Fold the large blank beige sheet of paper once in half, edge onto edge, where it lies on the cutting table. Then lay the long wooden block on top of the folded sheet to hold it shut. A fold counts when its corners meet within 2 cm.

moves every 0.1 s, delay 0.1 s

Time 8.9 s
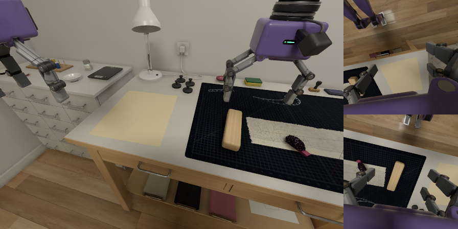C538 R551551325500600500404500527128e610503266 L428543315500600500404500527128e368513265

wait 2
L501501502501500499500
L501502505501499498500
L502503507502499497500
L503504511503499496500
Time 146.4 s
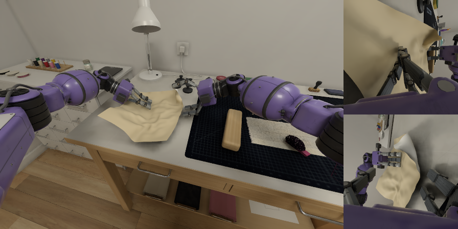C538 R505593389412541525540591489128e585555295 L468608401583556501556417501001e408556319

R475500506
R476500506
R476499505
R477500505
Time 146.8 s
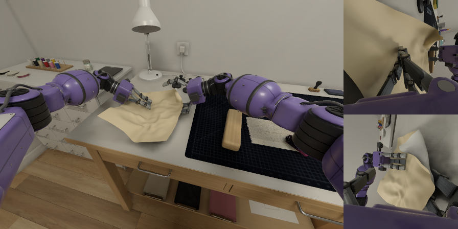C538 R494592392412541523539591489128e576555299 L468608401583556501556417501001e408556319

R478499505
R480497504
R484492503
R488489503
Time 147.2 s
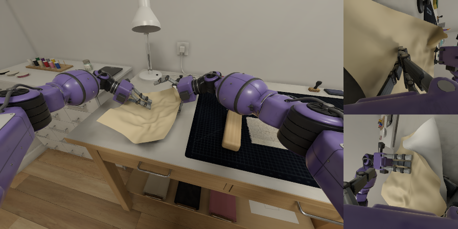C538 R486591394412541524539591489128e570554301 L468608401583556501556417501001e408556318

R490487502
R491487501
R495491501
hold
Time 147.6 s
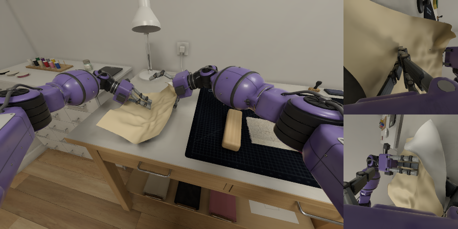C538 R482586394412541524540591489128e568551302 L468608401583556501556417501001e408556319

hold
hold
R500500500
hold
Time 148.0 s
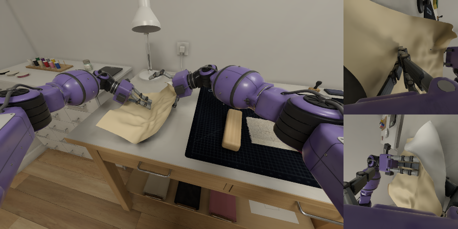C538 R482586394412541524539591489128e568551302 L468608401583556501556417501001e408556319

hold
hold
hold
hold
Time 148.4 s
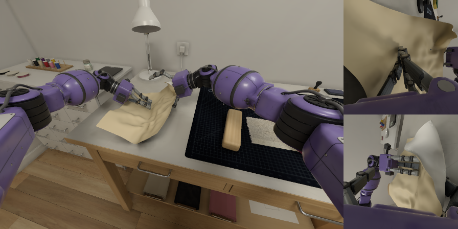C538 R482586394412541524539591489128e568551302 L468608401583556501556417501001e408556319

hold
R495495501
R490489502500501500500
R487487502
R487488502500501500500
R486490503
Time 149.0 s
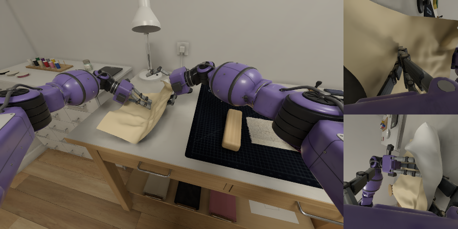C538 R478581395412541525539591489128e565549303 L468608401583556501556417501001e408556319

R485491503500501500500
R484493503500502500500
R485494503
R484496503500502500500
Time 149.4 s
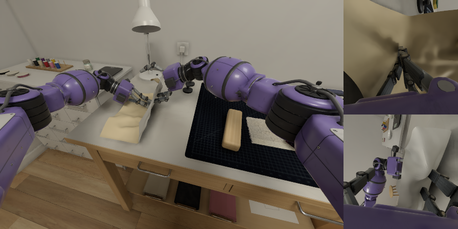C538 R471578396413541526539591488128e561546304 L468608401583556501556417501001e408556319

R486498504
R491500502500501500500
hold
hold
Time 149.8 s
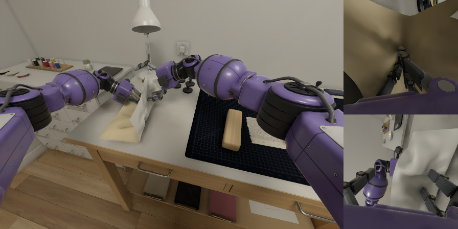C538 R466577397413541528539591487128e557546305 L468608401583556501556417501001e408556319

hold
hold
R513504497
R526507494500499500500e525502495
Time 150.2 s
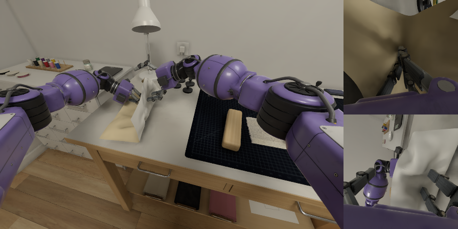C538 R467577397413541528539591487128e560546304 L468608401583556501556417501001e408556319

R534509492500498500500e529503493
R534508490500497500500e528504493 L501500500
R537508488500497500500e532504490
R542506486500497499500 L500499501
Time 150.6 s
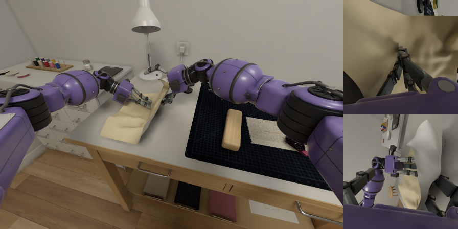C538 R481581393413541526540591489128e573548301 L468609401583556501556417501001e408556319

R548506483 L498488500
R549506480501497498500 L495476500500500501508
R542506479507494496500 L488467499
R533508479514490494500 L481464498500501502519
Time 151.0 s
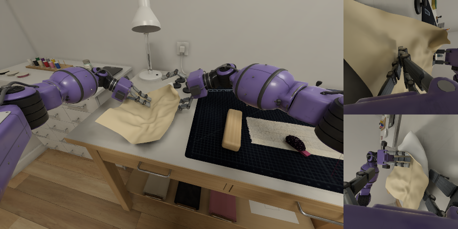C538 R502583385413543524542590492128e590548293 L467602401582557501557418501003e405551318

R519512478525484490500 L474462496500502503500
R508513479536479488500 L471462495501503503533
R501514478542476486500 L472468493505507502500
R500514478543475485500 L477477490511511501529
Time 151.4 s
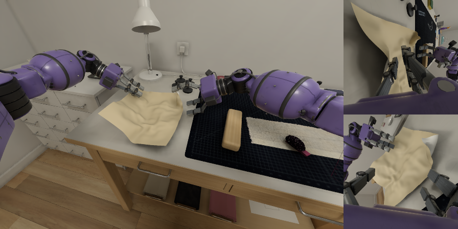C538 R509589376414547521551575542128e599552286 L455585399580560499560420497035e401543316

R499514478544475485500e513509489 L484488486517516500500
R498515479544475486500e513511487 L489497483522521499529
R498515478544475486500e513513486 L491502482525523498500
R499513480541476487500 L492504482526524497529
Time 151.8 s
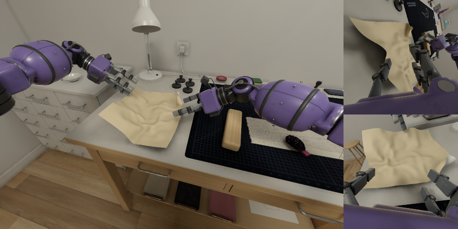C538 R508595366418552523536517592128e605557280 L449581393579561495554426460070e395541311

R499508487525485492500 L492504481526525497500
R500503496508495497500 L493504481526525498529
L493505481526524498500e488498490
L493505481526524497529e488496488
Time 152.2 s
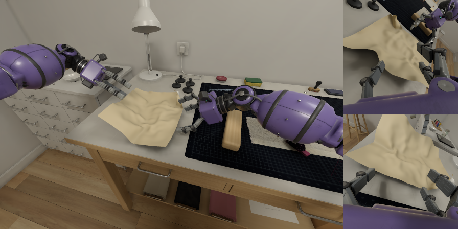C538 R508598362419553525519484597128e607559278 L445583385579561490528450418106e389542306

L492504481527524497500
R500500500500500500500 L492503483525523498500
L495503489515515499500
hold
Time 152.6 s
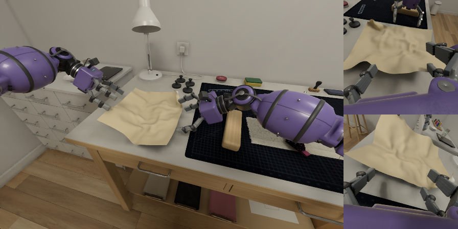C538 R508598362419553525519484597128e607560278 L442585377577562487496484401128e385541302

L501500500
hold
hold
hold
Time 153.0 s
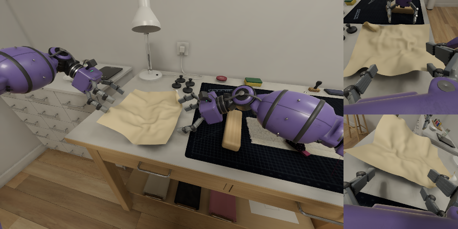C538 R508598362419553525519484597128e607559278 L442585377577562486494485401128e385541302

hold
hold
hold
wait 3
R504503499499501501500 L506507500496502501500
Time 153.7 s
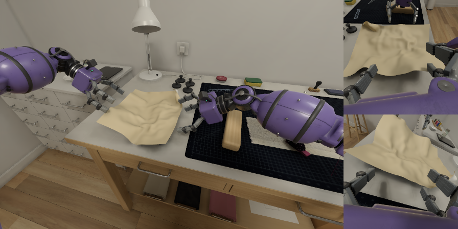C538 R508598362419553525519484597128e607559278 L442585377577562486494485401128e385541302

R509507499498501501500 L511514500492503502500
R512510499497501501500 L510519502492503502500
R510508499497501501500 L505520502495503501500
R505504499 L500521502499503500500
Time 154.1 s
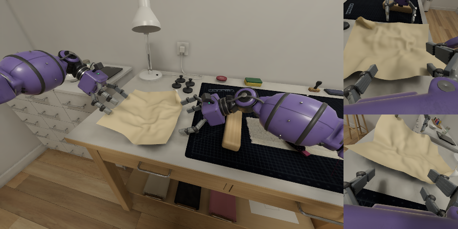C538 R512601361419553524521488597128e608561276 L445591377575562477491475404128e391546308

R501501499 L496521502501502500500
L494521502502502500500
L495520502503502499500
L496519502504502499500
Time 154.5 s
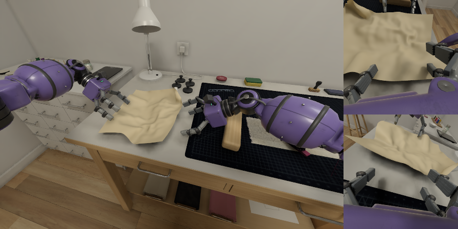C538 R513601361418553524521488597128e609562276 L444600378574562475487477404128e394551310

L496517501504502499500
L497515501504501499500
L498512501503500499500
L498508500502500500500
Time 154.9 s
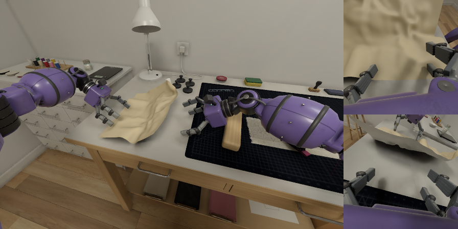C538 R513601361418553524521488597128e608562276 L443606379575562477484483403128e394554310

hold
hold
hold
hold
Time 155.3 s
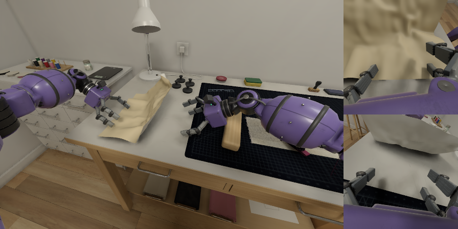C538 R512601361418553524521488597128e608562276 L443607379575562478484484403128e394554310

hold
R499501502
hold
hold
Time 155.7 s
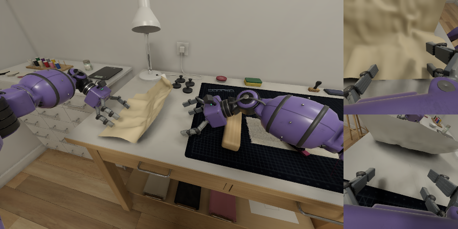C538 R512602361418553524521488597128e608562276 L443607379575562478484484403128e394554310

hold
hold
R485499508497507501500
R470497515495513502500
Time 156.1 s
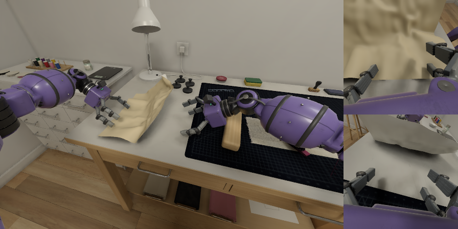C538 R512602362419553525522489597128e607561277 L443607379575562478484484403128e394554310

R462494515494513502500
R464492514494511502500
R466490512495508502500
R467489510496506501500
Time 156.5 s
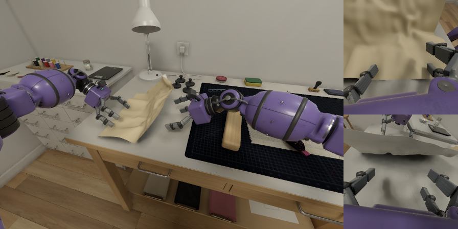C538 R497599368422553534539498592128e599555286 L443607379575562478484484403128e394554310

R469488509497505501500e480478518
R471487508498503501500
R473489507499502500500
R473490508500502500500
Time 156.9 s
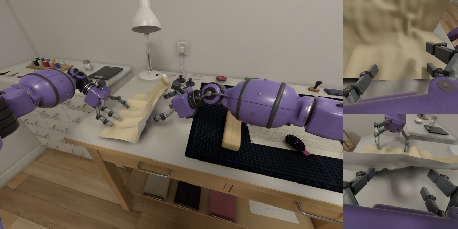C538 R483593372423553537545503589128e590547293 L443606379575562478484484403128e394554310

R473494508502502499500
R473497508503502498500
R472499507504502498500
R474500507504502498500
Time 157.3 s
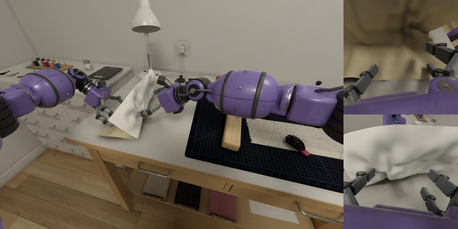C538 R472590375425553540547500588128e580541298 L442606379575562478484484403128e394554310

R485500505
R495500502
hold
hold
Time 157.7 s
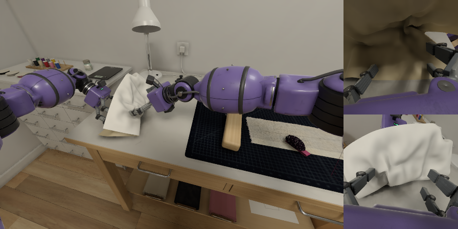C538 R466591376427553543548497587128e577538300 L442606379575562478484484403128e394554310

hold
hold
hold
hold
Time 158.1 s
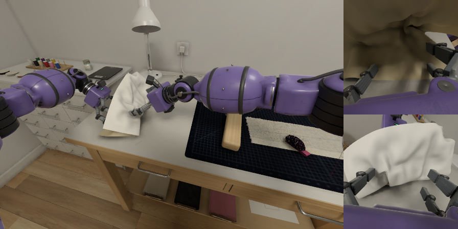C538 R466590376427553543548497587128e577538300 L442606379575562478484484403128e394554310

hold
hold
hold
hold
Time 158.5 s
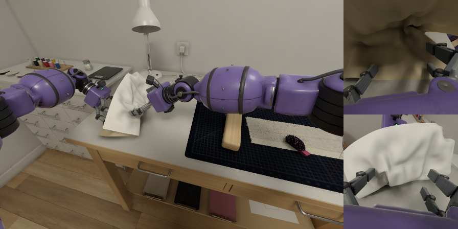C538 R466590376427553543548497587128e577538300 L442606379575562478484484403128e394554310

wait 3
R517502497499499501500
R534504493497497501500
R544508492497495501500
R542510493499493501500 L499506499
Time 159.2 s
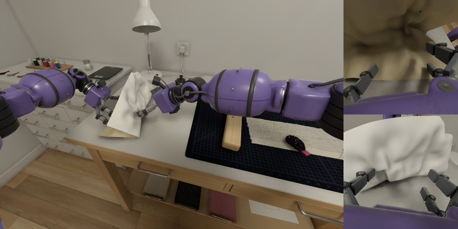C538 R476591374425553539546499589128e587545295 L442606379575562478484484403128e394554310

R540513495501492500500
R539514497501490500500 L499504499
R537515499501489500500 L500491499
R532514501501490500500 L501475500
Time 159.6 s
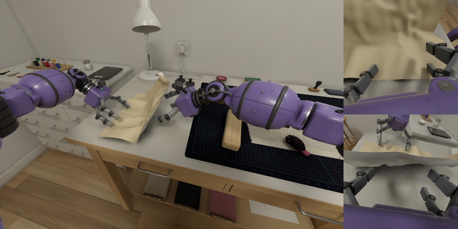C538 R493597371420553530534498594128e596558287 L442606379575562478484484403128e393553309

R519507501500494500500 L503464501
R506502499500498500500 L504465501498498500490
L507470506493493500500
L508477512486487502475
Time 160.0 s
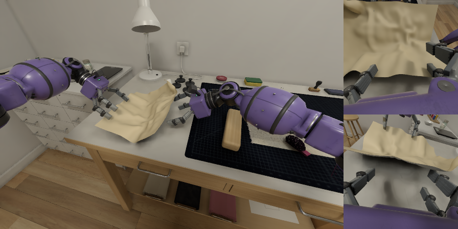C538 R500599371418552524527498596128e597561286 L444592379575562478487482403128e393547309

L512485517479481503500e513493510
L515489521474476503460
L516492523472473504500
L516493524472473504470
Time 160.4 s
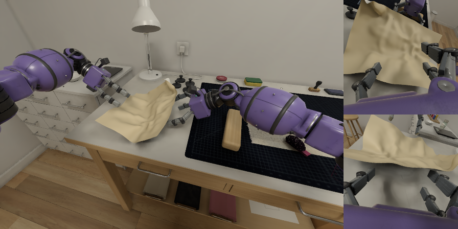C538 R500599371418553524527498596128e597561286 L449585387579559482517450415092e399545315

L516492524472473504500
L516492524471473504477
L516493523472473504500
L516496522474475504475
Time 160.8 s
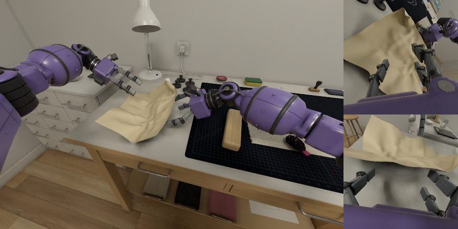C538 R500599371418553524527498596128e597561286 L456582397581557489548424457058e408544320

L516500517479480503500
L516506510485485502473
L515514503492492501500
L515519498497497500474
